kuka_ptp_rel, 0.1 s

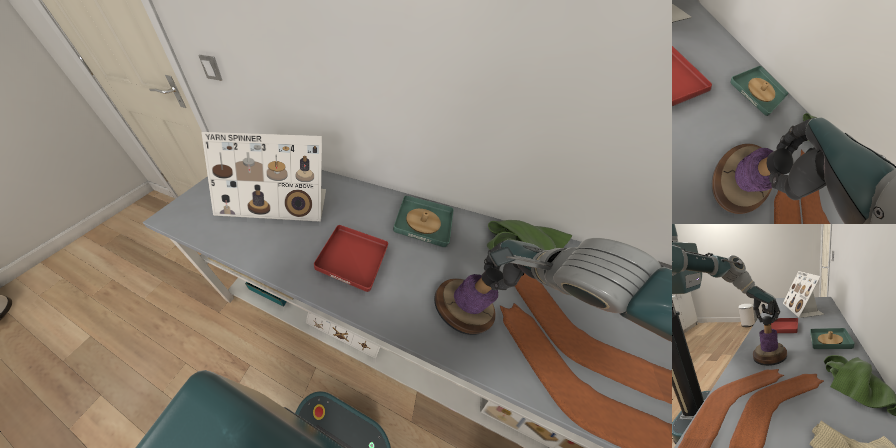R joints 107 65 -116 125 56 -56 62, 498 -182 177, 0 -1 -100, 98 18 0, 29, tips 16 25 124, 24 69 125, 6 69 125, -10 40 60, -21 40 54. Torso joints 690. Base. Camera 124 29 629, 60 29 -75, 43 -90 0

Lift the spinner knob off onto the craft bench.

PTP_REL {A1 0.56, A2 0.62, A3 -0.84, A4 -2.25, A5 7.93, A6 4.22, A7 -13.66}
GRIP(14.5)
SET_ring({ring_x 0.1, ring_y 0.9, ring_z -1.6})
SET_little({little_x -0.3, little_y 0.8, little_z -1.1})
